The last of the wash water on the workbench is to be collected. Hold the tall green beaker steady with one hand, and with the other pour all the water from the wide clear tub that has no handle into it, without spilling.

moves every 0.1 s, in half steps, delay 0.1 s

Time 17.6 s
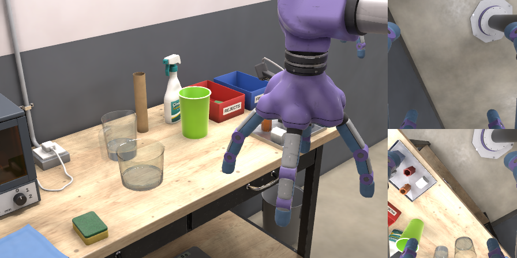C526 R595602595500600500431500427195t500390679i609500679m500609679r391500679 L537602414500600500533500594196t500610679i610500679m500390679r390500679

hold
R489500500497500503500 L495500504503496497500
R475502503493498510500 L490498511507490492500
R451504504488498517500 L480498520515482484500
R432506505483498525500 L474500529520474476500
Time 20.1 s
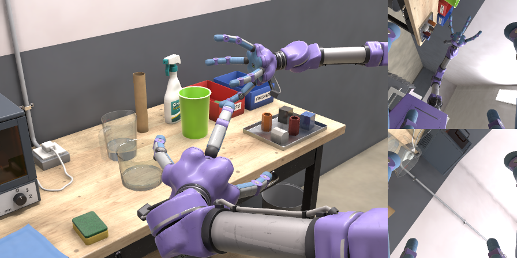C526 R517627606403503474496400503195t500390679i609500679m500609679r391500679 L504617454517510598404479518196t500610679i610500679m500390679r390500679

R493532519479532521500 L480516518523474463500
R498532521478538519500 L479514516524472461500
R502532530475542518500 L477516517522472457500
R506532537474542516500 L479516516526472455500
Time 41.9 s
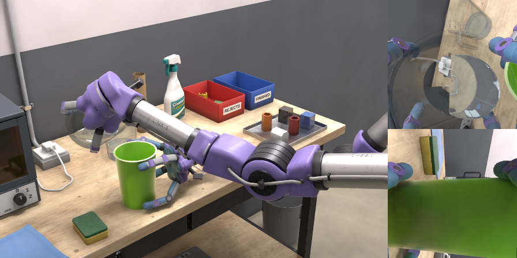C526 R454681543414505449461429559155t500415679i593499678m499589679r416500679 L431640554473557578595528512149t500584678i575497678m501415679r416499679

Rt500506500r504500500 L522514521498510501500
Rt500505500r504500500 L517512514500506500500
R500500500t500495500i496500501m501497500 L511506510500504500500
Rt500498501i489500502m501490501r509499500 L506502504
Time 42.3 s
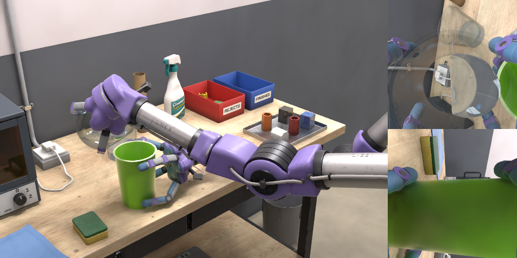C526 R454681543414505449461429559156t500418679i592500679m500593679r419501679 L436643557477558579596528507149t500584678i575497678m501415679r416499679

Rt500504501i483500502m500484502r515499500
Rt500508500i482501501m500484501r516499499
L500498500
Ri487504501m504490501
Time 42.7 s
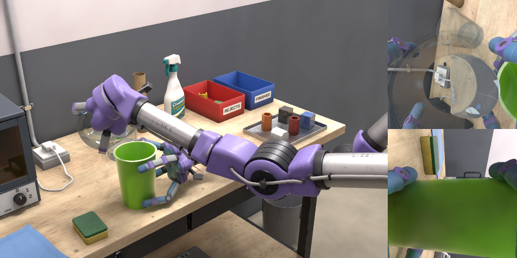C526 R454682543414505449461429559147t500419679i586497679m497585680r424502679 L436643557478558579596528507149t500584678i575497678m501415679r416499679

hold
Ri489505501r512497500
hold
hold
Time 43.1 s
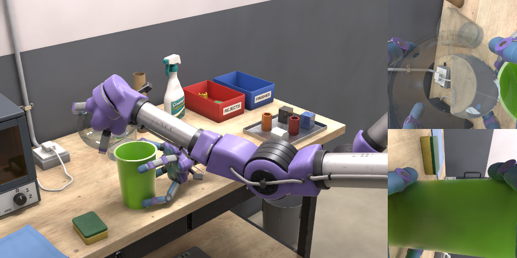C526 R454682543414505449461429559146t500419679i586497680m498585680r425502679 L436643558478558579596528507149t500584678i575497678m501415679r416499679

Rm505491500r511496499
Ri489506500
L500500500501500502500
Rr511495500 L502504499503500507500
